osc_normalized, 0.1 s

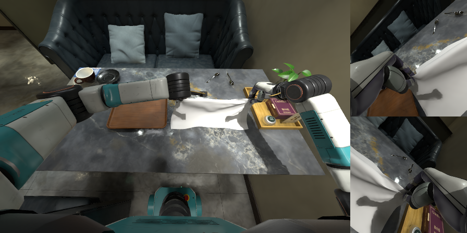R 488 -365 124, 4 1 -100, 100 2 4, 0, tips 16 41 121, 25 53 120, 7 53 123, -8 29 64, -17 31 56. L 491 -17 125, 5 0 -100, -100 -3 -5, 0, tips 16 -39 121, 25 -50 120, 7 -50 123, -7 -29 64, -17 -31 57. Camera 115 1 562, 53 1 -85, 2 -100 0

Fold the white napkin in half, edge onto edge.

[0.106, -0.005, 0.071, 0.000, -0.014, -0.003, 1.00, 0.000, 0.000, 0.000, 0.000, 0.000, 0.000, 0.000, 0.000, 0.000, 0.000, 0.000, 0.000, 0.000, 0.000, 0.000, 0.105, 0.000, 0.073, 0.001, -0.016, -0.002, 1.00, 0.000, 0.000, 0.000, 0.000, 0.000, 0.000, 0.000, 0.000, 0.000, 0.000, 0.000, 0.000, 0.000, 0.000, 0.000]
